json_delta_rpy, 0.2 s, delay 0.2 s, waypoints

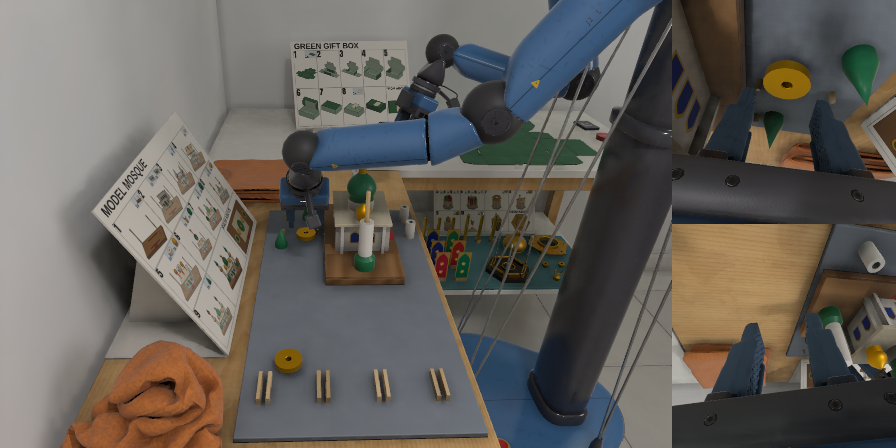R 354 -196 158, 39 14 -91, -33 94 0, 38. L 574 1 54, 0 -47 -88, 100 0 0, 49. Base. Camera 556 904 574, -4 -86 -51, -100 4 2

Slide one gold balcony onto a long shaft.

{"right": {"position": {"x": -5.8, "y": -25.3, "z": -30.0}, "rotation": {"roll": -1.7, "pitch": 4.1, "yaw": 0.7}}, "left": {"position": {"x": 0.3, "y": -0.1, "z": 0.3}, "rotation": {"roll": 0.1, "pitch": -0.3, "yaw": 0.0}}, "base": {"forward": 0.1, "left": 0.0, "turn_left": 0.0}}
